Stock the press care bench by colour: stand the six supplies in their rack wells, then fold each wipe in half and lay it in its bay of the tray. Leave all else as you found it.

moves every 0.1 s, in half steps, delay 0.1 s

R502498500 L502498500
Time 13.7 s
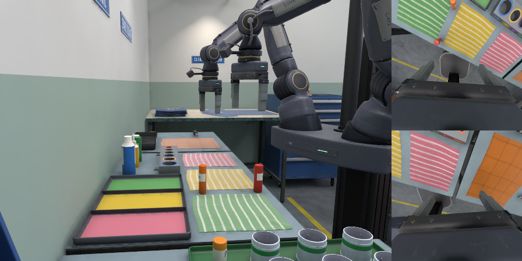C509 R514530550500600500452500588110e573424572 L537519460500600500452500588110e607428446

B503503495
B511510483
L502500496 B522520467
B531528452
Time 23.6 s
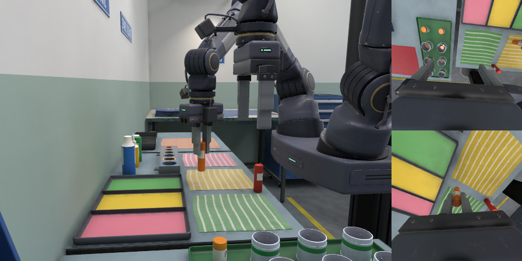C509 R503545438500600499580501560019e542440488 L524517376500600500489500599110e592423390

R477494574
R481500572
R483500572
R481500574
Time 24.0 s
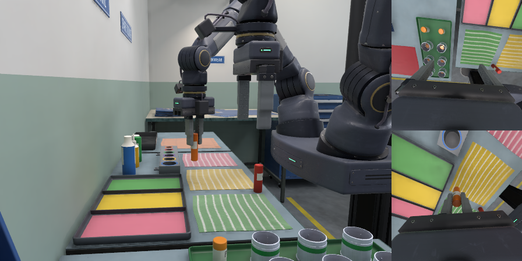C509 R498543453500600500580500560019e541437498 L524517376500600500489500599110e592423390

R479500574
R481498572
R483498572
R483498570
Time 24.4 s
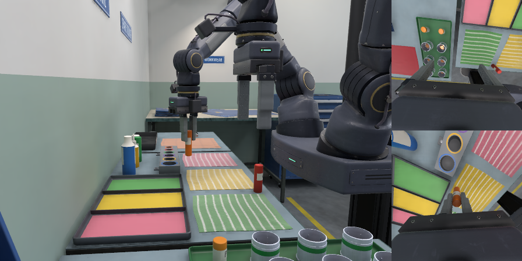C509 R493543468500600499580500560019e540435507 L524517376500600500489500599110e592423390

R479498572
R479498572e494502544
R479498572
R481500574
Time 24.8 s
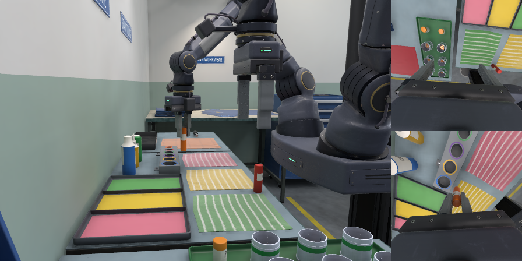C509 R489543483500600499580500560019e540435516 L524517376500600500489500599110e592423390

R481500572 L502498502
R479498572
R477496570
R477498572
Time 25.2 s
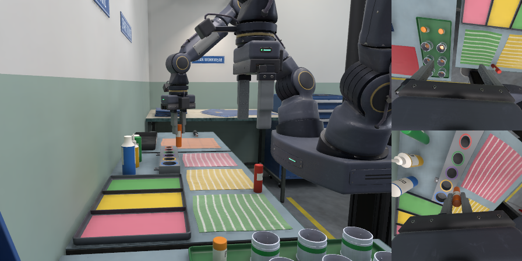C509 R484543498500600499580500560019e540435524 L524517376500600500489500599110e592423390

R479500572
R481500570
R481500570
R481500570
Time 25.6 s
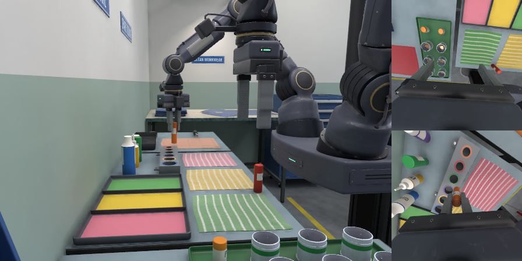C509 R479543513500600499580500560019e539437530 L524517376500600500489500599110e592423390

R479500572
R479504574
R483508570
R487520554
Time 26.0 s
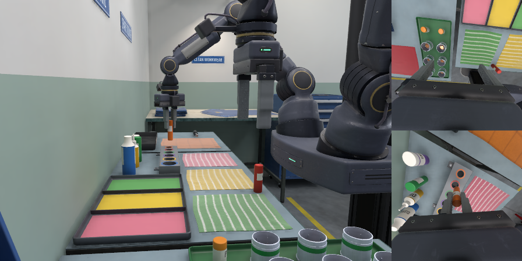C509 R474544528500600499580500560019e537439536 L524517376500600500489500599110e593423390

R492530536
R496530518
R498524506
R500512500
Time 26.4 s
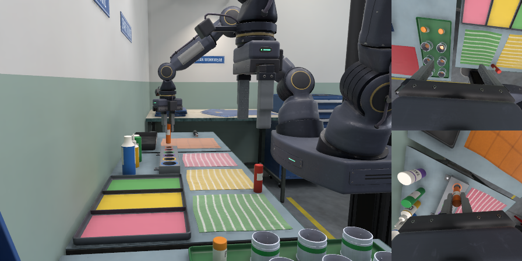C509 R472549537500600499580500560019e534443539 L524517376500600500489500599110e593423390

hold
R502498500
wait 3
R502498498
hold
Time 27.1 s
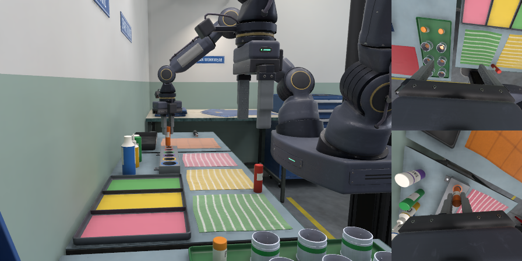C509 R471551537500600500580500560019e533444539 L524517376500600500489500599110e593423390

hold
hold
R504500500
R504502498500502500500
R506504498
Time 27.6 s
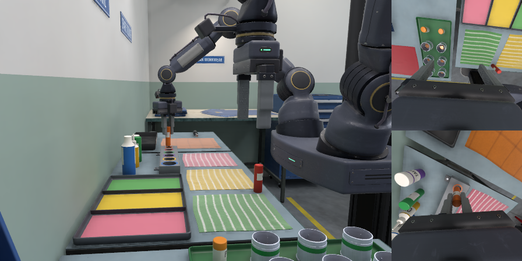C509 R472551537500600500580500559019e533444539 L524517376500600500489500599110e593423390

R506506498
R506514500
R504522500
R502526500
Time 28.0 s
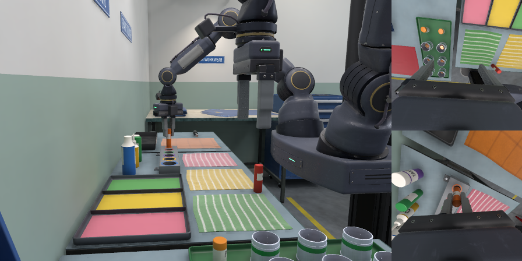C509 R472553536500600500581500559019e533444539 L524517376500600500489500599110e593423390

R500524500
R502520500
R502514500
R502510498
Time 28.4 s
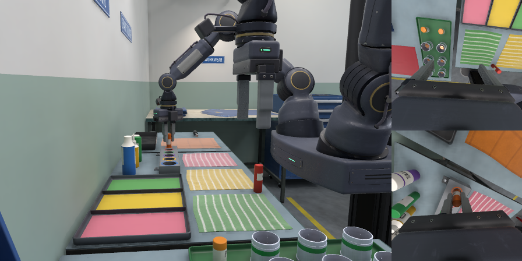C509 R472559536500600500581500559019e530447539 L524517376500600500489500599110e592423390

R500508498
R502504498
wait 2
R502506498
R502506498500500500515
R502506498500500500514
hold
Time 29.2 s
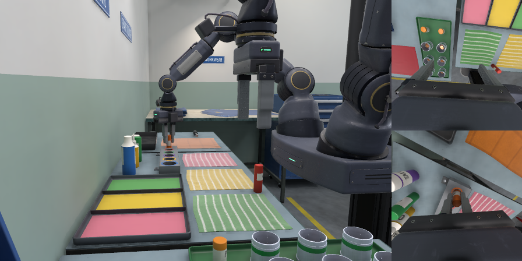C509 R472560536500600500581500559019e530447539 L524517376500600500489500599110e592423390

hold
hold
hold
hold
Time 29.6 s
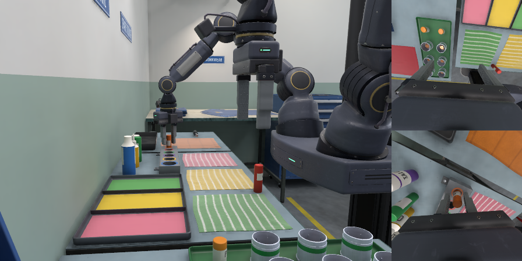C509 R472561536500600500581500559033e529448539 L524517376500600500489500599110e592423390

R502498502
hold
hold
hold
R502488500
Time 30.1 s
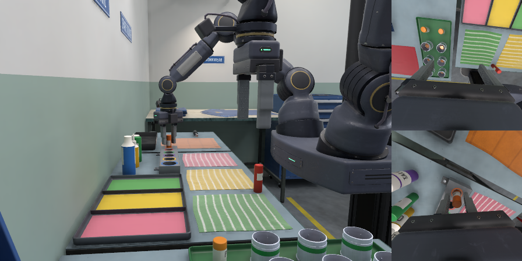C509 R472561536500600500581500559033e529448539 L524517376500600500489500599110e593423390

R502476500
R502464500
R504454500500500502505
R504440498
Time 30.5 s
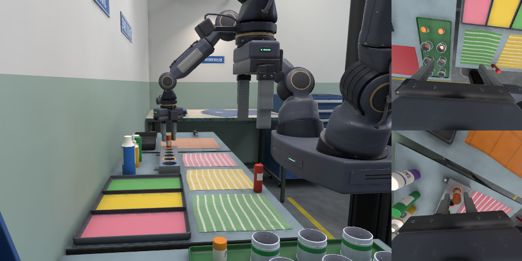C509 R472556536500600500581500559033e531446539 L524517376500600500489500599110e593423390

R508436494500500500503
R518446478
R528462462e530474496
R537480450
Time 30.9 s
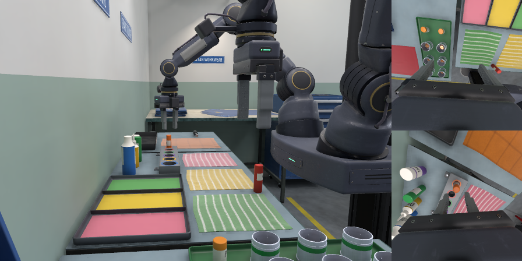C509 R474544534499600500581501559038e538439538 L524517376500600500489500599110e593423390

R543492446
R545498440
R545498438
R545496440
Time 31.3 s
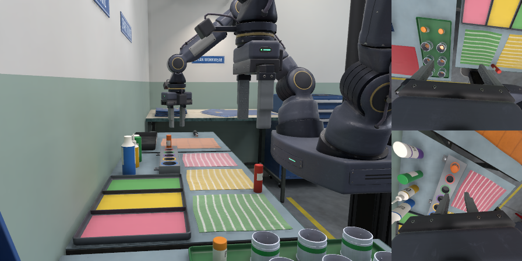C509 R482542523499600500581501559036e543434535 L524517376500600500489500599110e592423390

R545496442498500500503
R545498442
R541498442500500500500
R541498442
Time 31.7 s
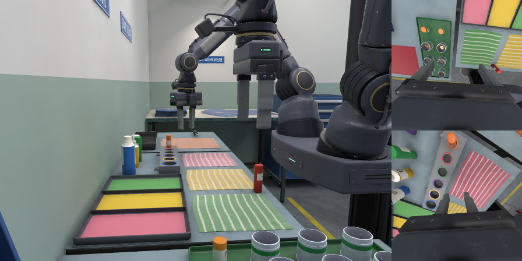C509 R492541510499600499581501559036e547431531 L524517376500600500489500599110e592423390

R545500440
R543500442
R543498444
R545498442
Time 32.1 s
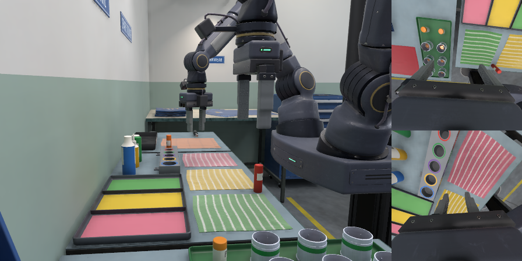C509 R500541498499600500581501559039e550429526 L524517376500600500489500599110e592423390

R545500440500500500503
R545500440
R545498442
R543498444
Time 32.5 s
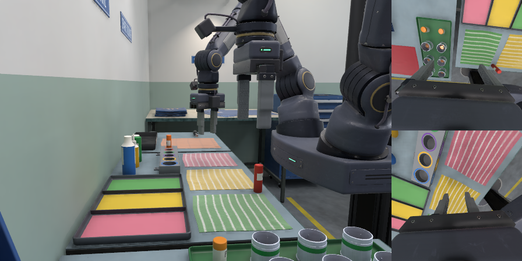C509 R510541485499600500581500559039e552427520 L524517376500600500489500599110e592423390

R545500442
R545500442
R545496440
R543496442
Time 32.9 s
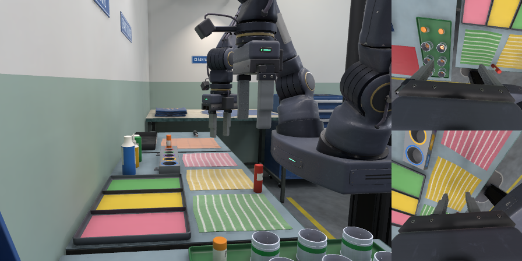C509 R519541472499600500581500559042e554426513 L524517376500600500489500599110e592423390

R543496442498498500503
R543496442
R543498442
R541498442
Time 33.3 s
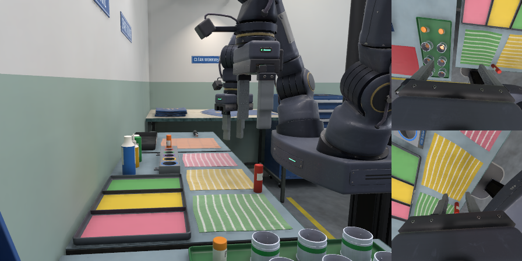C509 R528541459499600500581501559042e557426506 L524517376500600500489500599110e592423390

R541500442500500500504e504506464
R541510444
R537520448
R528524454
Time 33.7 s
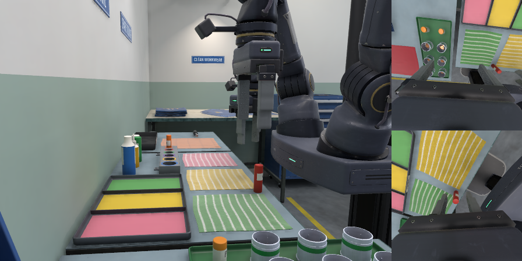C509 R537542447499600500581501559046e559427497 L524517376500600500489500599110e592423390

R518526464
R512524476
R508520484
R506510494
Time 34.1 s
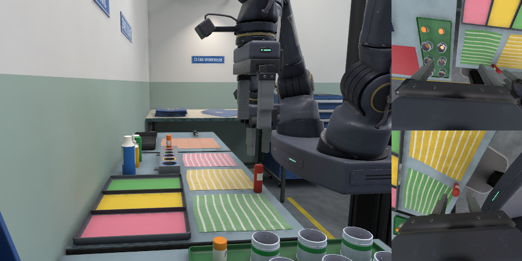C509 R541547438499600500580500559046e559430488 L524517376500600500489500599110e592423390

hold
hold
hold
hold
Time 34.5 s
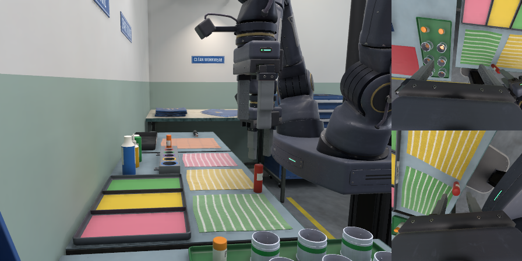C509 R542549437499600500580501559046e558431487 L524517376500600500489500599110e592423390

hold
hold
R500500504
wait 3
R502508502500502500503
R502516500500502500496
